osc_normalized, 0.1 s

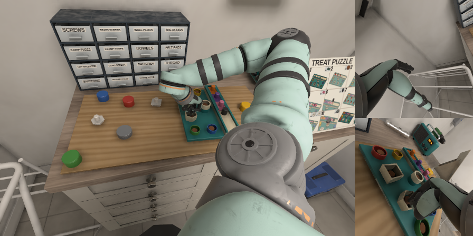R 310 -476 51, 0 0 -100, -40 -92 0, 0, tips 17 37 67, 15 40 105, 5 36 63. L 481 202 369, 0 0 -100, -100 0 0, 81, tips 13 10 103, 18 -89 104, 3 -90 105. Base. Head -52 42. Camera 94 -66 490, 39 -58 -71, -78 -62 8

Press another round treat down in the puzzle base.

[0.000, 0.000, -0.006, 0.000, 0.000, 0.000, 1.00, 0.000, 0.000, 0.000, 0.000, 0.000, 0.000, 0.000, 0.000, 0.000, 0.000, 0.000, 0.000, 0.000, 0.000, 0.000, -1.00, 0.000, 0.000, 0.000, 0.000, 0.000, 0.000, 0.000, 0.000, 0.000, 0.000, 0.000, 0.000, 0.000, 0.000]
